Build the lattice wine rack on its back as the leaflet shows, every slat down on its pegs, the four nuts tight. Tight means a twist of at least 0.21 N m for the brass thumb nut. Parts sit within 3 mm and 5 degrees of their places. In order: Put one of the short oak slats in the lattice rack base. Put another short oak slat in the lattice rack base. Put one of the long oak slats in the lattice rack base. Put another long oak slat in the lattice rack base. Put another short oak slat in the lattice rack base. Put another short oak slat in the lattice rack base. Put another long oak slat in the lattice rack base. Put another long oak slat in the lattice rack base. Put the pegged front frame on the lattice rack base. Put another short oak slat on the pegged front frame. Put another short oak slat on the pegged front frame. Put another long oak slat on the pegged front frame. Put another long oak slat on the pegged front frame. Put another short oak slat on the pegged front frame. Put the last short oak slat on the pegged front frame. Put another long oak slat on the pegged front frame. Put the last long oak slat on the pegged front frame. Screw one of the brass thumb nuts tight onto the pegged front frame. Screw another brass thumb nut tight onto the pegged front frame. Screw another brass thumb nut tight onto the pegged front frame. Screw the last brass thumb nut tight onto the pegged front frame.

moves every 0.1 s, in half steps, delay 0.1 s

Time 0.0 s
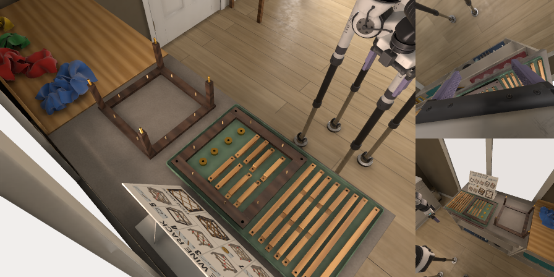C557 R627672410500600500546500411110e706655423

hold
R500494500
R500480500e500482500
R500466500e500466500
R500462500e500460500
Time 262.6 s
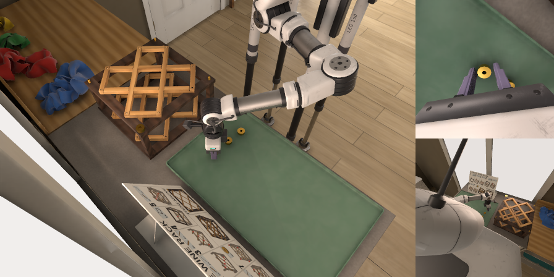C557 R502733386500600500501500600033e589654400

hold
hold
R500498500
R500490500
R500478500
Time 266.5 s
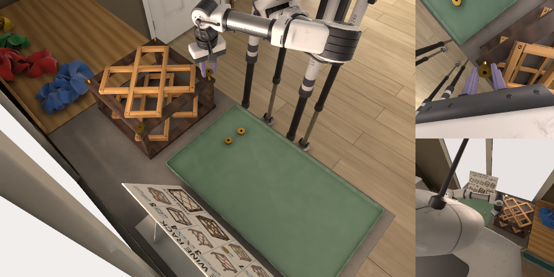C557 R498690439500600500409500458027e581629404

R500500500
hold
hold
hold
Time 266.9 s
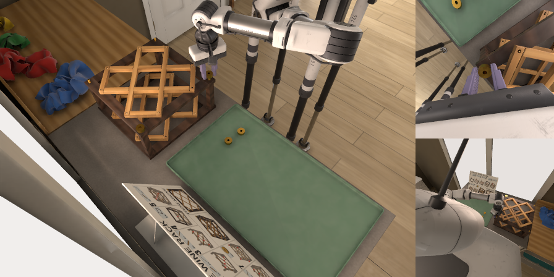C557 R498691438500600500409500458027e582630404

R500502503
R499504504
R497508503
R499510501
R499514499
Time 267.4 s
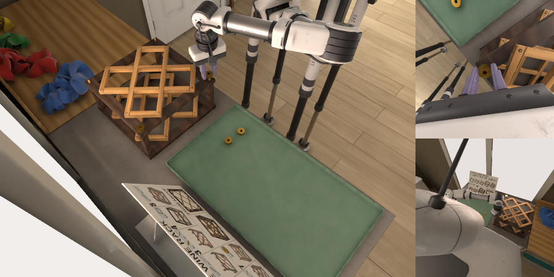C557 R498692438500600500409500458027e581629404

R499514499500508500500
R499510499500548500500
R497510497500594500500
R499510499501616501500e489568474
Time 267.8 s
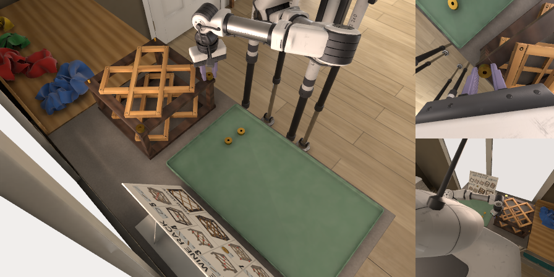C557 R498693439500600500404500472027e581632403

R499510499501620501500e487570476
R499510499500620500500e486562480
R499510499500620500500e487564482
R499510499500620500500e494532491
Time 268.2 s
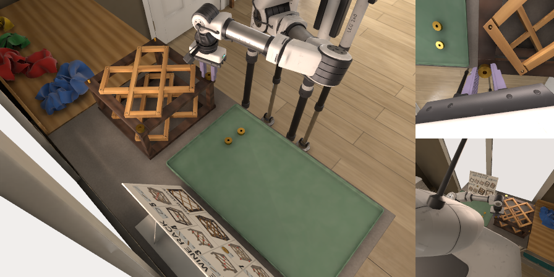C557 R498693439500600500417500556027e578645398

R499510499500620500500e496518496
R500510497500620500500e500508500
R500508497500620500500e501510499
R500508497500620500500e504498501
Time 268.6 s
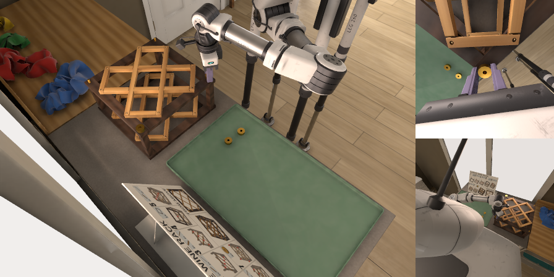C557 R498693439500600500492500600027e577649397

R499508496500620500500e499510499
R499508496500620500500e499502501
R497508497500620500500e500500500
R497508497500620500500e503498500
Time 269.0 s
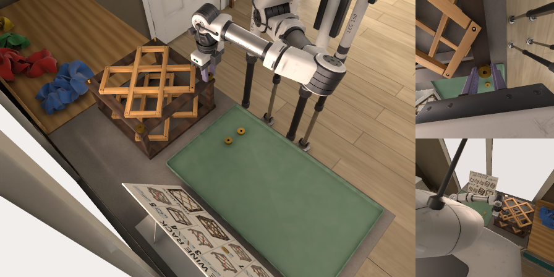C557 R498693439500600500573500568027e577649396

R497508497500622500500e499506499
R497508497500620500500e499506499
R496508499500620500500e497506497
R494508497500620500500e500504497
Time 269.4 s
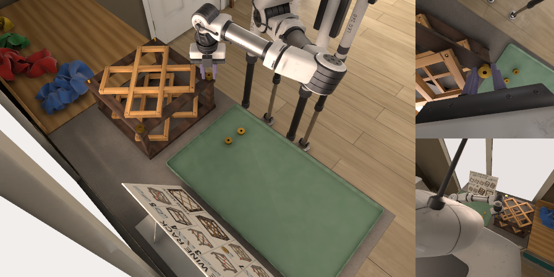C557 R498693439500600500599500485027e576649396

R496508496500620500500e503498500
R496508496499620501500e500504500
R494508497499620501500e501502499
R496508499500620500500e497508497
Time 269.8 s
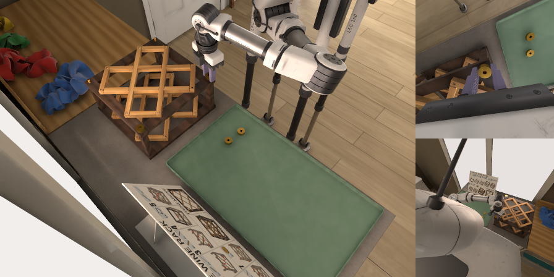C557 R498693439500600500550500414027e576649396

R496508499500612500500e493528493
R496508499500572500500e496526493
hold
hold
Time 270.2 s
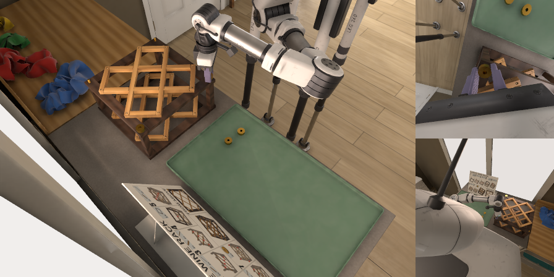C557 R498693439500600500479500402027e575652396

R496508499501502501500
hold
hold
R496508499500500500515
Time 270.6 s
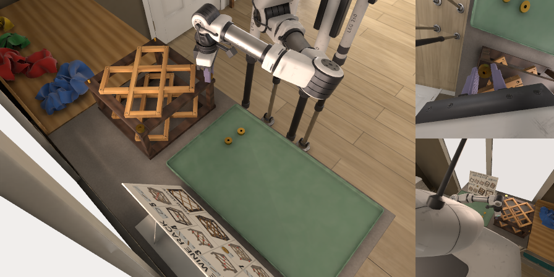C557 R498693439500600500476500403027e575652396

R496508499500500500508
hold
hold
hold
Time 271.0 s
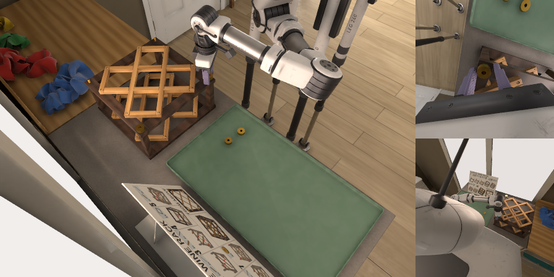C557 R497695438501600500476500403035e575653396

hold
R499500499499492501500
R500500500500450500500
R501500501500406500500
